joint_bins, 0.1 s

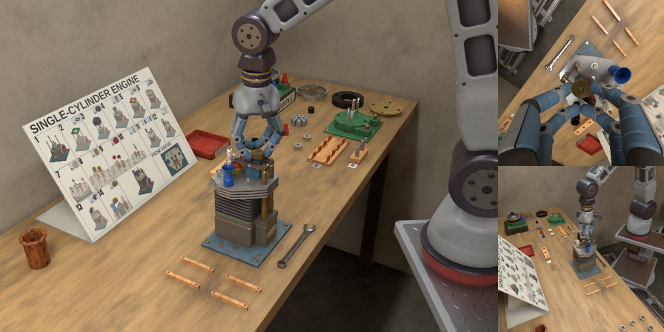R joints 25 12 117 0 52 -36, 688 -190 232, 0 0 -100, 98 19 0, 22, tips 18 -18 146, 18 20 146, -18 6 142, -18 -8 142. Torso joints 399. Base. Camera 755 752 761, -5 -85 -52, -100 6 0

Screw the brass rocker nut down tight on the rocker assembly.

129 126 131 130 126 171 15 128 127 128 128 130 129 128 130 128 128 126 129 128 128 128 128
